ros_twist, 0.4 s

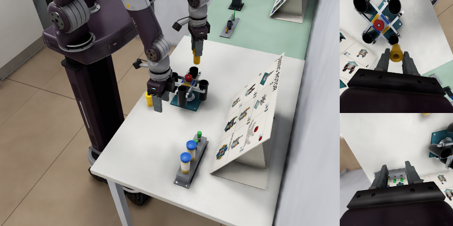R 410 -180 187, 0 0 -100, -17 99 0, 48. L 369 135 203, 1 1 -100, -74 67 0, 36. Base. Camera 858 -773 920, -39 56 -73, 84 55 -3

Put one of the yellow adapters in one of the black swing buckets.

right_twist: {linear: {x: 0.001, y: 0.000, z: 0.000}, angular: {x: 0.00, y: 0.00, z: 0.00}}
right_gripper: {position: 0.048}
left_twist: {linear: {x: -0.001, y: -0.034, z: -0.029}, angular: {x: 0.01, y: 0.00, z: -0.02}}
left_gripper: {position: 0.029}
cmd_vel: {linear: {x: 0.000, y: 0.000}, angular: {z: 0.000}}
